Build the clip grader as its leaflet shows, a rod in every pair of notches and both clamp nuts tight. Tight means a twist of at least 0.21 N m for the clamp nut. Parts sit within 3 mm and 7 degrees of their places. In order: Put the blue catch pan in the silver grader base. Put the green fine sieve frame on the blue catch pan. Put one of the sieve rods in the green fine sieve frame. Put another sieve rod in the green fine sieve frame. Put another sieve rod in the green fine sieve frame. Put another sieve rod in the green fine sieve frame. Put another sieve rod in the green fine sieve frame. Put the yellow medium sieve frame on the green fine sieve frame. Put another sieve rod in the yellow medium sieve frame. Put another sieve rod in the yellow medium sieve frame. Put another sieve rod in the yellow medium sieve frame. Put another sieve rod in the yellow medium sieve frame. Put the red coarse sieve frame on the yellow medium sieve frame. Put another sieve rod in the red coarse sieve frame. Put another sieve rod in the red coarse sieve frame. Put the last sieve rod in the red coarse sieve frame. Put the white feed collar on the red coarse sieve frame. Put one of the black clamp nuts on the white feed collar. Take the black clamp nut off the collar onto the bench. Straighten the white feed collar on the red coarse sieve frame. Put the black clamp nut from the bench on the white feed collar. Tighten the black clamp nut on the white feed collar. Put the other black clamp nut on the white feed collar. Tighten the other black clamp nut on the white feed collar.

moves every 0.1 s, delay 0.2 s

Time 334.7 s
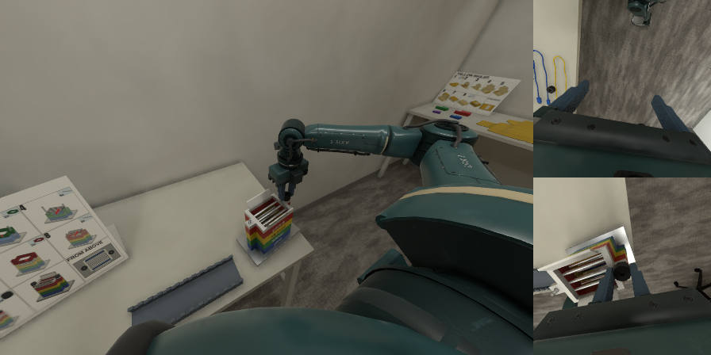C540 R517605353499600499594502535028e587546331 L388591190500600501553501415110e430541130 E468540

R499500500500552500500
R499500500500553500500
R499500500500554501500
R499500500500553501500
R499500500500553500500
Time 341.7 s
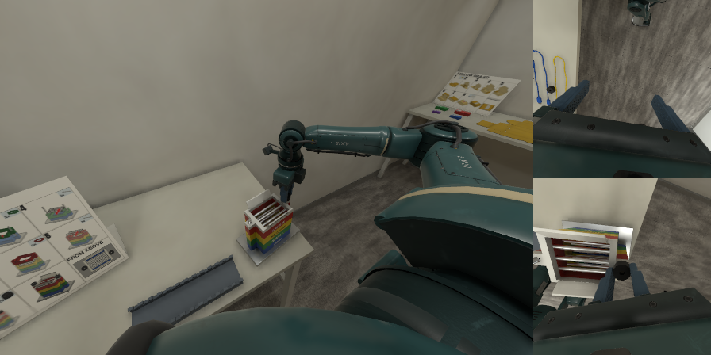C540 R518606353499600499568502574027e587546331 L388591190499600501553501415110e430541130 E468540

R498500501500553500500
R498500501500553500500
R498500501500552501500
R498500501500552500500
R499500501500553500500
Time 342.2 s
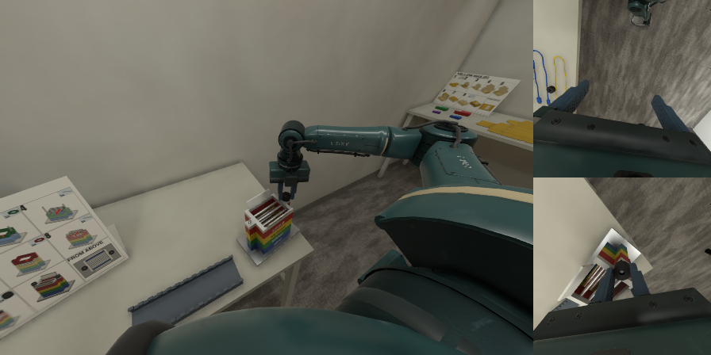C540 R517606352498600499599501485027e587547331 L388591190500600501553501415110e430541130 E468540

R499500501500553500500e501498500
R499500501500553500500
R500500501500553500500
R500500500500552500500
R500500500500548500500
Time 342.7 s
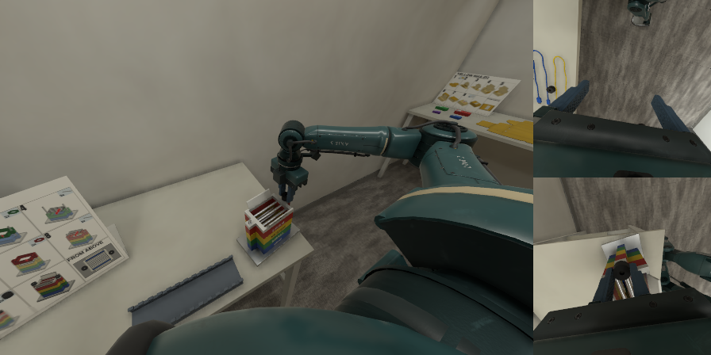C540 R515606351499600501533501405027e587547331 L388591190500600501553501415110e430541130 E468540

R500500500500530500500
hold
R500500500500502500500
hold
hold
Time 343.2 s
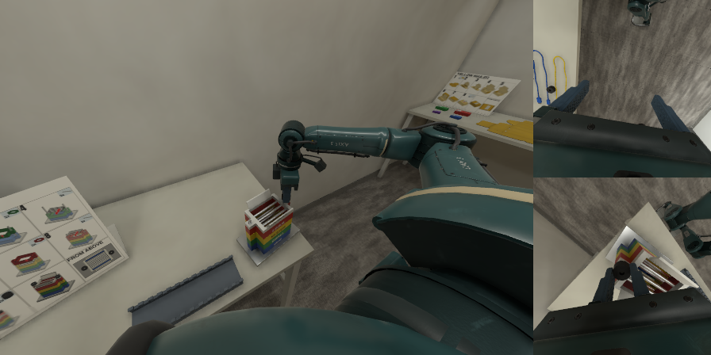C540 R514606352499600501496501400027e587547331 L388591190500600501553501415110e430541130 E468540

R500500500500500500514
R500500500500500500510
hold
hold
R500500500500496500500
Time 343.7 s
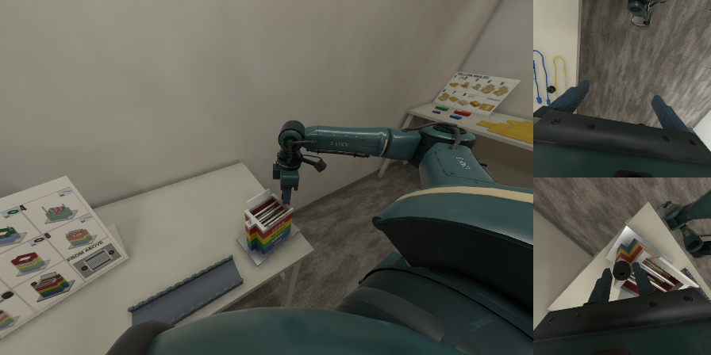C540 R514606352499600501496501400037e587547331 L388591190500600501553501415110e430541130 E468540

R500500500500478500500
R501500500500459500500
R500500500500450500500e501497500
R500500500500448500500
R500500500500447500500
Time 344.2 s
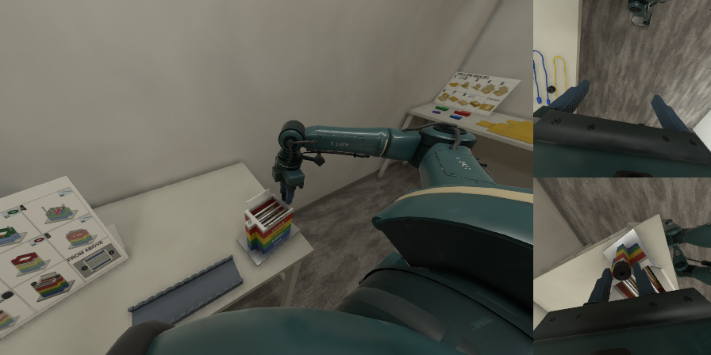C540 R515606351499600501555501416037e587547331 L388591190500600501553501415110e430541130 E468540

R500500500500448500500
R500500500501448500500
R500500500501449501500
R500500500500449500500e501497500
R500500500500448500500
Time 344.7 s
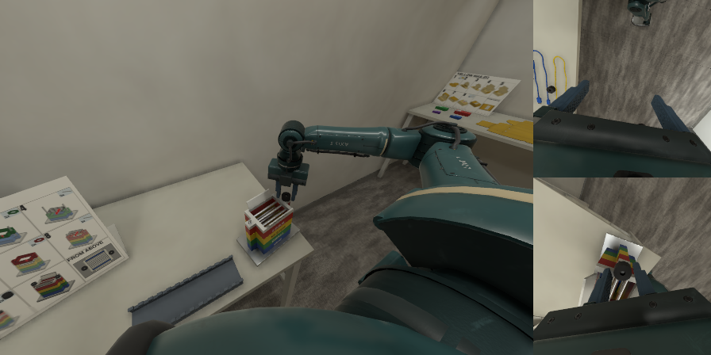C540 R517606352498600500599502489037e588547330 L388591190500600501553501415110e430541130 E468540

R499499500500447500500
R500500499500447500500
R500500499500448500500
R500499500500449500500
R500499501500448500500e499496501
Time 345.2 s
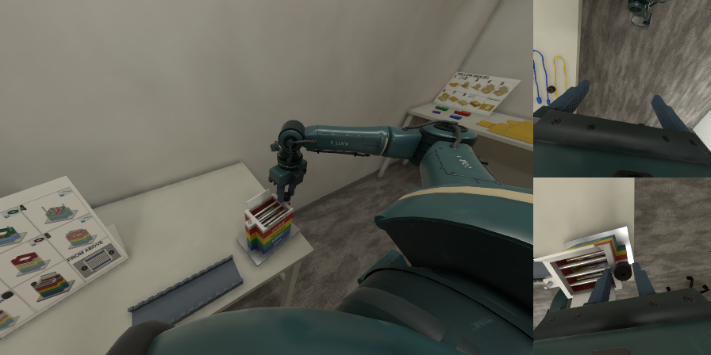C540 R517606353499600498564502577037e587546331 L388591190500600501553501415110e430541130 E468540

R500500501500448500500
R500500500500448501500
R500500499500448501500
R500500500501448500500
R501500500501447500500
